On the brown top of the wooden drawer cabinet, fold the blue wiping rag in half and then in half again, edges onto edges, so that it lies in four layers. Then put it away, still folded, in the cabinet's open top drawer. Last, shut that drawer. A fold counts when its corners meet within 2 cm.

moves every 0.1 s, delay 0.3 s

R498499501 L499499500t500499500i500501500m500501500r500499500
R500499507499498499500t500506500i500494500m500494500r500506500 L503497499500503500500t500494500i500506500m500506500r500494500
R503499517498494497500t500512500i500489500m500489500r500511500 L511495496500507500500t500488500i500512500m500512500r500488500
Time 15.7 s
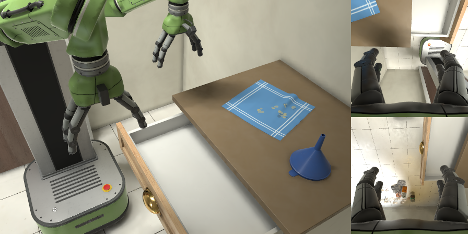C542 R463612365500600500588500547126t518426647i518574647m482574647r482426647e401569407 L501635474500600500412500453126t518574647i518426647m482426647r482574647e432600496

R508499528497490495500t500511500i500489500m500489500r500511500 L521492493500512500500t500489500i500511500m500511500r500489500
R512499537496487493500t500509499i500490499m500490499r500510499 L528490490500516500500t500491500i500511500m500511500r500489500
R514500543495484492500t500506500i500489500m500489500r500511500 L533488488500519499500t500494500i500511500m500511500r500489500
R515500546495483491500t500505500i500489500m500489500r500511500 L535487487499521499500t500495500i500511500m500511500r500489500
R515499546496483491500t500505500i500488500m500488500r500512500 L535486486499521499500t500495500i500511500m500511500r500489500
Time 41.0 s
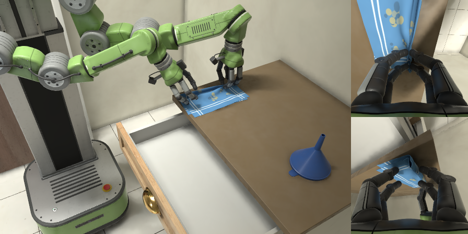C542 R512672471558582499502500600042t518471647i518529646m482529646r482472647e402642462 L549675491500600500451500587000t518506647i518490647m482492647r482507647e473628496

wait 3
R498497500
R497488499
R496478497
R497474491
R498478484
R502485474
R504494466
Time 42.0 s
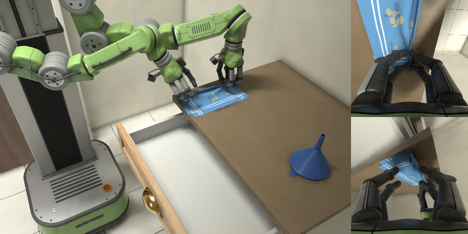C542 R512666470558582499502500600042t518471647i518529647m482529646r482472647e403640461 L549675491500600500451500587000t518506647i518490647m482492647r482507647e473628496

R506500463
R507503465
R508508470
R508512474
R509514478
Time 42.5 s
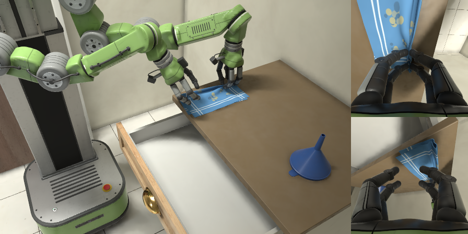C542 R514663453558582499502500600042t518471647i518529647m482529646r482472647e405638453 L549675491500600500451500587000t518506647i518490647m482492647r482507647e473628496

R508514482
R505508489
hold
hold
hold
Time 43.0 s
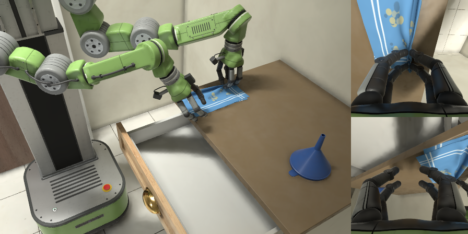C542 R519669443557582500501500600042t518471647i518529647m482529646r482472647e408635448 L549675491500600500451500587000t518506647i518490647m482492647r482507647e473628496

R499507499
R500514497
R499516498
R499510499500500499500
R498505501
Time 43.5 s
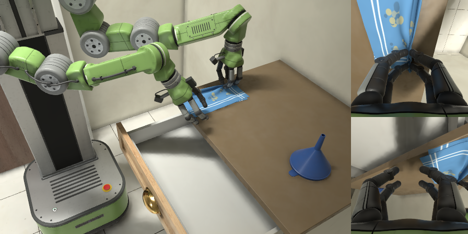C542 R519671442557582499502500600042t518471647i518529647m482529646r482472647e407636448 L548675491500600500451500587000t518506647i518490647m482492647r482507647e473628496

hold
R496503502
R494503502
R492503504
R491503504
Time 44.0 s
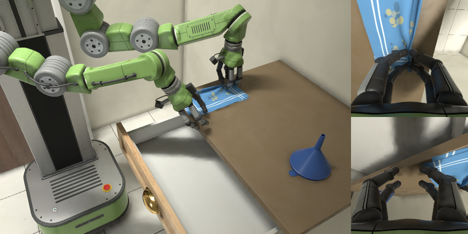C542 R519675442559581499502500600041t518471647i518528646m482529646r482472647e407637448 L548675491500600500451500587000t518506647i518490647m482492647r482507647e473628496

R491503505i500502501
R492503504i500503501
R494503503
Ri500504502
Ri500505502
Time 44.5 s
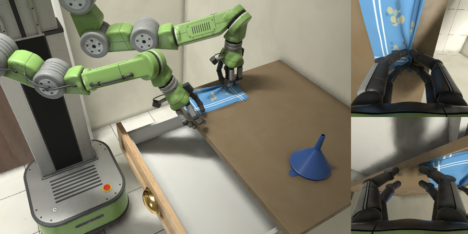C542 R517675444559581499502500600040t518471647i518527646m482529646r482472647e404640448 L548675491500600500451500587000t518506647i518490647m482492647r482507647e473628496

hold
Ri500506502
hold
R498502501i500507501
R498499501
R498494502t500497500i500510501m500502500r500497500
R498490503t500492500i500516501m500508500r500491500
R499487503t500487500i500515499m500513500r500486500
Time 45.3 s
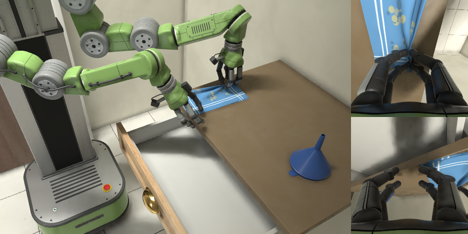C542 R516674444558581500502499600043t518471647i518530647m482529646r482471647e404640448 L549675491500600500451500587000t518506647i518490647m482492647r482507647e473628496

R499487503t500484500i500513499m500517500r500483500
R499487503t500483500i500512499m500518500r500482500
R500490506t500484500i500513500m500517500r500483500
R501493509i500509500
R501495511
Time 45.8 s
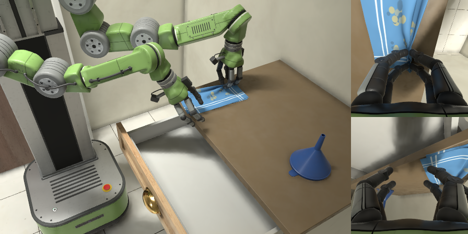C542 R516669445558581499502500600081t518452647i518549647m482547647r482453647e405639449 L549675491500600500451500587000t518506647i518490647m482492647r482507647e473628496

R501496512
R501497512501500500500
R501497513
R501497513
R501497513
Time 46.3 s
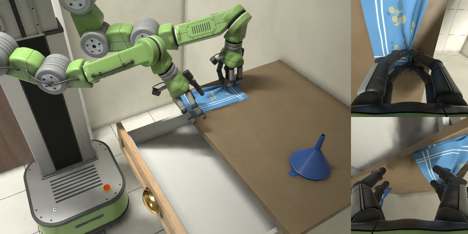C542 R517667450558582500502499600099t518442647i518558647m482558647r482442647e406637451 L549675491500600500451500587000t518506647i518490647m482492647r482507647e473628496

R502498512501500500500
R501498512
R501498512
R501498512
R501498511
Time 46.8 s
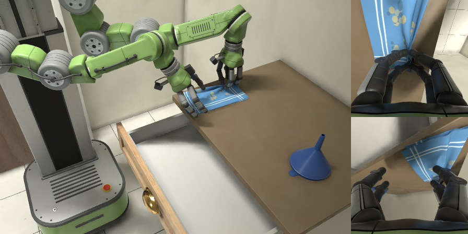C542 R519666457558582501502498600099t518442647i518558647m482558647r482442647e408635454 L549675491500600500451500587000t518506647i518490647m482492647r482507647e473628496

R501498510501499500500
R500498507
R499498503500500500500
hold
hold
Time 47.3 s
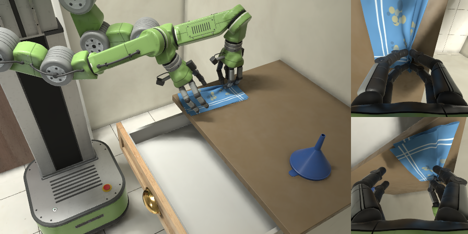C542 R520666462558582502501497600100t518442647i518558647m482558647r482442647e409633456 L549675491500600500451500587000t518506647i518490647m482492647r482507647e473628496

hold
R495507506
R492515512
R492518512
R494514508
R496511505
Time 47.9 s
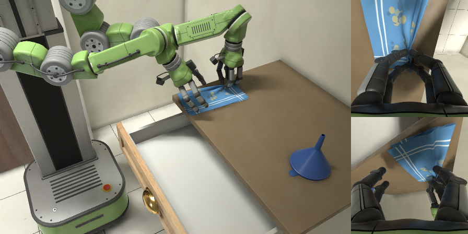C542 R519669464557582501501498600100t518442647i518558647m482558647r482442647e407635458 L549675491500600500451500587000t518506647i518490647m482492647r482507647e473628496

R497510503
R498506501
R498502501t500501500i500499500m500499500r500501500
R497500501500502500500t501502500
R496500502500504500500t501503500i500498500m500497500r500502500
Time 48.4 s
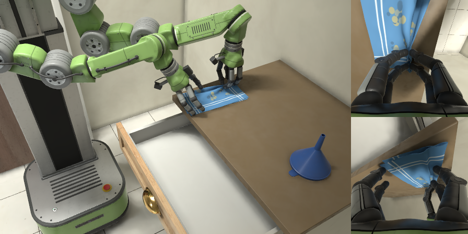C542 R518674466558582501501498600100t518442647i518558647m482558647r482442647e406638459 L549675491500600500451500587000t518506647i518490647m482492647r482507647e473628496

R496500502500506500500t501505501i500494501m500494501r500505501
R496500503500506500500t500512501i500483501m500483501r500517501
R496500502t500520500i500473499m500473499r500527499
hold
Rt501512498i500488498m500488498r500511498
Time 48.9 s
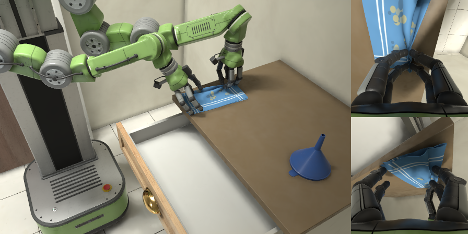C542 R517674467558582497508499600088t518446647i518551647m482550647r482449648e405639460 L549675491500600500451500587000t518506647i518490647m482492647r482507647e473628496

Rt501508499r500503499
Rt500510499i500495499m500496499r500504499
Rt500507500i500497500m500498500r500502500
Rt500505500
Rt500503500r500501500
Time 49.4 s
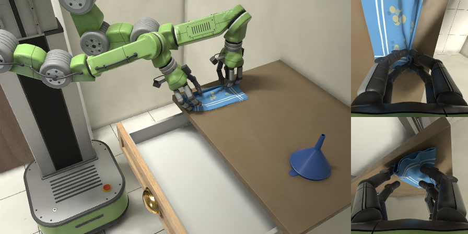C542 R516675467557582496509499600047t518466646i518529646m482529645r482470646e405639461 L549675491500600500451500587000t518506647i518490647m482492647r482507647e473628496

Rr500500501
R499501501t500495501i500507501m500507501r500493501
Rt500482502i500519502m500519502r500481502
Rt500474501i500527501m500527501r500474500
Rt501475500i500524500m500522500
Rt501481498i500518498r500488499
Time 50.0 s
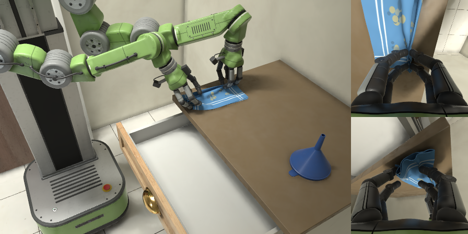C542 R516674467558582496509498600052t518466647i518534647m482535647r482464647e405639461 L548675491500600500451500587000t518506647i518490647m482492647r482507647e473628496

Rt501488498i500512498 L499499500
Ri500502499
Rt501497499i500497500
Rt500504501
Rt500505501i500496501
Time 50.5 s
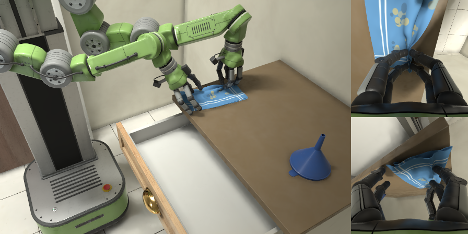C542 R516675467557582496509498600106t518438646i518561646m482556647r482444647e405639461 L549675491500600500451500587000t518506647i518490647m482492647r482507647e473628496

Rt500506501i500496501
Rt500507501i500494501m500496500r500503500
R499496500t500510501i500489501m500491500r500509500
R499486499t500513502i500485501m500486501r500514501
R499480492t500502501i500503500m500504500r500497500
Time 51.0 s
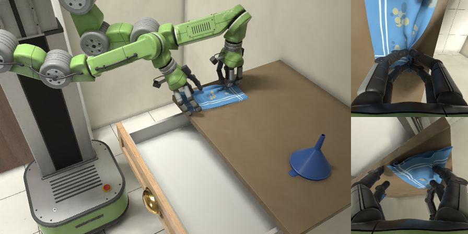C542 R516675467557582496509498600102t519439646i518557646m482556647r482444647e405639461 L548675491500600500451500587000t518506647i518490647m482492647r482507647e473628496

R497482477t500496500
R495492467499499500500r500491499
R497497475
hold
hold
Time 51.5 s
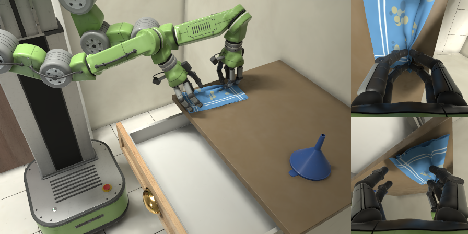C542 R515669459557582496509499600095t519444647i518555647m482555647r482445647e405639457 L549675491500600500451500587000t518506647i518490647m482492647r482507647e473628496

R498499502
hold
hold
R495507497
R493515494
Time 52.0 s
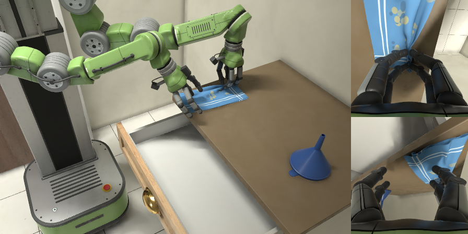C542 R515669457557582496508499600096t519444647i518556647m482556647r482444647e405639456 L549675491500600500451500587000t518506647i518490647m482492647r482507647e473628496

R494517495
R497511498
R495506501 L497499500
R493502502 L495499499
R490501502 L494499498
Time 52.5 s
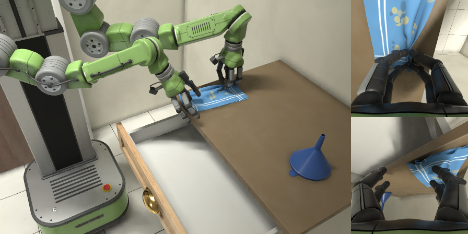C542 R514674455557582496508499600096t519444647i518556647m482556647r482444647e403642455 L549675491500600500451500587000t518506647i518490647m482492647r482507647e473628496

R488501503i500501500 L493499497
R488501503 L492499497
R489501503 L493499497
hold
R496501501 L498499500
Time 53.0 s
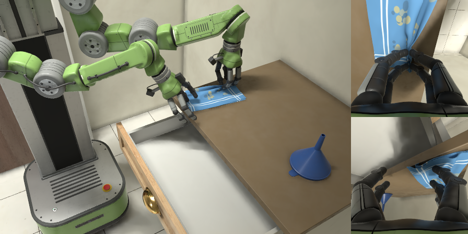C542 R510675456558582496508498600097t519444647i518556647m482556647r482444647e399646455 L546675490500600500451500587000t518506647i518490647m482492647r482507647e471628496

hold
hold
R500501497 L500499499
R502501493i500499500 L501499497
R506500487i500498500 L502499494
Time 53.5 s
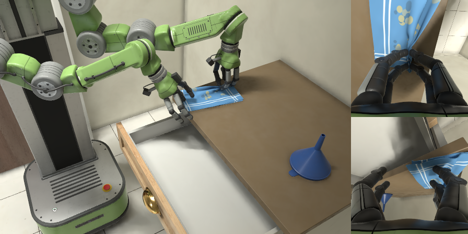C542 R508675456558582496508498600097t519444647i518557647m482556647r482444647e398647455 L545675490500600500451500587000t518506647i518490647m482492647r482507647e470629496

R509500483 L503499492
R510500481i500496500 L503499491
R510500481 L504499491
R510500485i500495501 L504499494
R510500492 L506499498
